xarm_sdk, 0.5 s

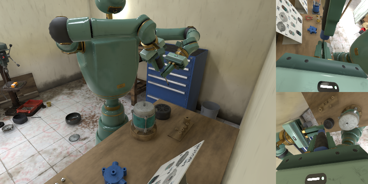R 434 52 429, -7 53 -85, 0 -85 -53, 29. L 437 82 381, 1 -82 -58, -100 -1 0, 5. Base. Camera 971 -456 676, -72 52 -47, 58 82 1
right.set_servo_cartesian([434.0, 52.0, 428.5, -148.0, 3.5, 2.4])
right.set_gripper_position(223)
left.set_servo_cartesian([437.4, 81.8, 381.3, 179.8, -54.8, -89.3])
left.set_gripper_position(39)
base.move(0.0, 0.0, 0.0)

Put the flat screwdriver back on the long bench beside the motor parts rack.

right.set_servo_cartesian([434.1, 49.0, 434.0, -148.0, 3.6, 2.4])
right.set_gripper_position(432)
left.set_servo_cartesian([437.0, 81.7, 381.7, 180.1, -54.9, -89.7])
left.set_gripper_position(0)
